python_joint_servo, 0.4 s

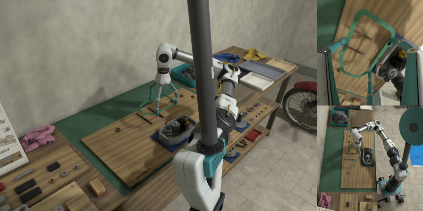R joints 128 78 -95 109 -79 107 45, 463 -372 122, 0 0 -100, -97 23 0, 156, tips 0 -89 200, 72 41 201, -72 42 201. Torso joints 181. Base. Camera -107 584 872, 43 -70 -56, -84 -54 3
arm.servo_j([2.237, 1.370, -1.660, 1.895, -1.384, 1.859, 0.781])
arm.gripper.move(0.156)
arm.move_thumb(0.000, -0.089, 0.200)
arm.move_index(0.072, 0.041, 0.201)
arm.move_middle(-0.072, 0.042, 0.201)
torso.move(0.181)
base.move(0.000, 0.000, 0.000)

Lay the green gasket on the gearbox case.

arm.servo_j([2.256, 1.426, -1.622, 2.006, -1.340, 1.904, 0.850])
arm.gripper.move(0.141)
arm.move_thumb(0.000, -0.078, 0.202)
arm.move_index(0.070, 0.034, 0.202)
arm.move_middle(-0.068, 0.034, 0.201)
